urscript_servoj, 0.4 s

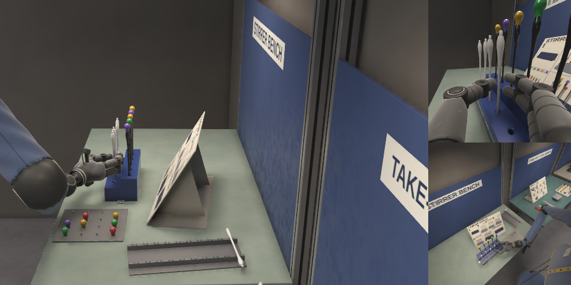R joints 41 44 -106 111 50 -6 131, 636 15 124, 73 68 0, 68 -73 -1, 15, tips 0 -19 177, 15 18 179, -15 18 178. Torso joints 912. Base. Camera 268 -1818 866, 36 87 -34, 93 -37 3
servoj([0.7082, 0.7644, -1.8517, 1.9416, 0.8730, -0.1074, 2.2792])
rq_move(230)
set_thumb([0.000, -0.019, 0.177])
set_index([0.015, 0.018, 0.179])
set_middle([-0.015, 0.018, 0.178])
set_torso([0.912])
set_base([0.000, 0.000, 0.0000])

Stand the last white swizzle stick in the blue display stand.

servoj([0.7356, 0.9025, -1.9131, 2.0525, 0.8489, -0.1217, 2.0870])
rq_move(243)
set_thumb([0.000, -0.017, 0.175])
set_index([0.015, 0.015, 0.177])
set_middle([-0.015, 0.015, 0.177])
set_torso([0.913])
set_base([0.000, 0.000, 0.0002])
